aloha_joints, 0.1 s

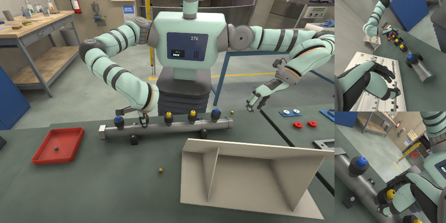R joints 89 39 -80 82 -118 138 -9, 441 -125 109, 0 0 -100, -94 -33 0, 47, tips 13 10 104, 20 69 105, 6 69 105. L joints 25 92 -9 125 127 -70 -3, 396 279 189, 0 0 -100, -50 87 0, 25, tips 13 -21 105, 20 -58 106, 6 -58 106. Torso joints 235. Base. Camera 860 45 528, -75 -13 -65, -18 98 0
[0.429, 1.602, -0.160, 2.174, 2.224, -1.214, -0.046, 0.31, 0.013, -0.021, 0.105, 0.020, -0.058, 0.106, 0.006, -0.058, 0.106, 1.561, 0.683, -1.397, 1.435, -2.060, 2.417, -0.155, 0.58, 0.013, 0.010, 0.104, 0.020, 0.069, 0.105, 0.006, 0.069, 0.105, 0.235, 0.000, 0.000, 0.000]

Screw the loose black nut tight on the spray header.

[0.429, 1.601, -0.160, 2.175, 2.224, -1.213, -0.046, 0.30, 0.013, -0.021, 0.105, 0.020, -0.058, 0.106, 0.006, -0.058, 0.106, 1.708, 0.647, -1.592, 1.530, -2.114, 2.376, -0.503, 0.58, 0.012, 0.009, 0.104, 0.020, 0.068, 0.105, 0.006, 0.069, 0.105, 0.235, 0.000, 0.000, 0.000]
